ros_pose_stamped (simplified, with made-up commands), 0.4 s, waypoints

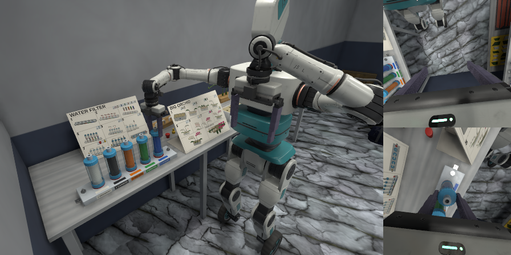R 459 -362 974, 0 0 -100, -27 96 0, 56. L 406 170 1186, 0 0 -100, 0 100 0, 128. Base. Camera 927 476 1516, -57 -66 -48, -75 66 -2
right_pose: {position: {x: 0.4586, y: -0.3621, z: 0.9740}, orientation: {x: 0.134, y: -0.991, z: -0.001, w: 0.001}}
right_gripper: {position: 0.0561}
left_pose: {position: {x: 0.4056, y: 0.1701, z: 1.1858}, orientation: {x: 0.000, y: 1.000, z: 0.000, w: 0.000}}
left_gripper: {position: 0.1280}
base: {forward: 0.0000, left: 0.0000, turn_left: 0.000}

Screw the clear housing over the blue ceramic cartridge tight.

right_pose: {position: {x: 0.4584, y: -0.3636, z: 0.9720}, orientation: {x: -0.066, y: -0.998, z: -0.001, w: 0.001}}
right_gripper: {position: 0.0531}
left_pose: {position: {x: 0.4060, y: 0.1698, z: 1.1856}, orientation: {x: 0.000, y: 1.000, z: 0.000, w: 0.000}}
base: {forward: -0.0002, left: 0.0000, turn_left: 0.000}
